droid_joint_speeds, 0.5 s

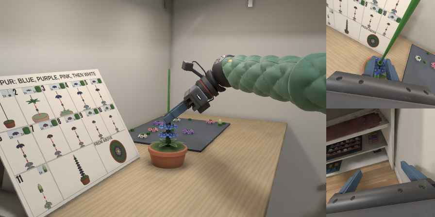R joints -35 -1 1 142 1 -50 -1, 454 -242 565, 84 0 -54, 0 -100 0, 110. L joints 92 59 -92 108 42 -76 -102, 887 398 897, 71 29 -64, 38 -92 0, 28. Torso joints 479. Base. Camera 492 1173 1082, 46 -87 -18, -88 -47 1

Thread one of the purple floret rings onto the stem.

[0.00, 0.00, 0.00, 0.00, 0.00, 0.00, 0.00, 0.00, -0.01, -0.01, 0.00, 0.22, -0.03, -0.12, 0.12, 0.75, 0.001, 0.000, 0.000, 0.000]
